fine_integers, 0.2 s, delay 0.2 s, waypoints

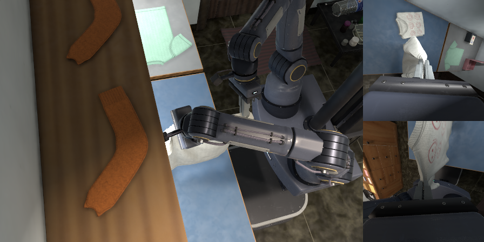R 335 -4 467, -6 42 -91, 12 -90 -42, 2. L 561 5 462, 18 -39 -90, 6 -91 41, 4. Base. Camera 724 431 1450, -17 -41 -90, -96 27 7
33514,-398,46693,-27002,-1846,396,223,56056,509,46187,27162,1346,2272,428,0,0,0

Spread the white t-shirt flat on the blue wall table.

33384,-417,46722,-27030,-2011,453,0,56145,539,46137,27211,1445,2257,0,5,-19,-2
